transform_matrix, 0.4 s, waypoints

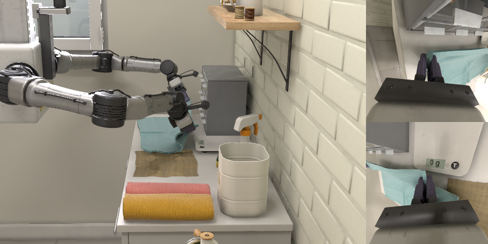R 633 -53 905, 40 55 -74, 27 -84 -48, 4. L 633 406 897, 43 -44 -79, -21 -90 38, 8. Base. Camera 538 -1895 1481, 4 96 -29, 100 -3 1
right matrix: 0.877 0.268 0.400 0.633 0.006 -0.837 0.547 -0.053 0.481 -0.477 -0.736 0.905; gripper: 0.004
left matrix: 0.876 -0.210 0.434 0.633 0.001 -0.899 -0.437 0.406 0.482 0.383 -0.788 0.897; gripper: 0.008
base: 0.000 0.000 0.000

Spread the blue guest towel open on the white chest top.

right matrix: 0.911 0.220 0.349 0.655 0.003 -0.849 0.528 -0.056 0.412 -0.480 -0.774 0.870; gripper: 0.005
left matrix: 0.910 -0.173 0.378 0.655 0.002 -0.907 -0.421 0.408 0.415 0.384 -0.825 0.856; gripper: 0.007
